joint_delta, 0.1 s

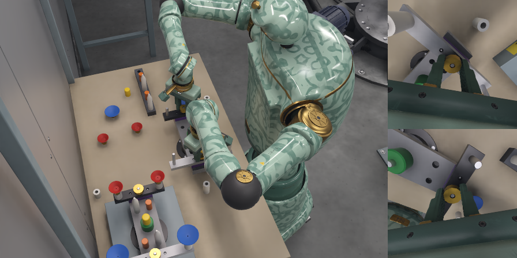R joints 104 23 -93 117 -119 105 11, 381 -49 106, 0 0 -100, 76 -65 0, 27. L joints 117 42 -107 133 -110 93 9, 354 148 108, 0 0 -100, 78 62 0, 27. Torso joints 304. Base. Camera 503 857 1223, -10 -59 -80, -99 16 1

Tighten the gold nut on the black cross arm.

R472501530508461542776473 L519495478501513479230473 B500500500
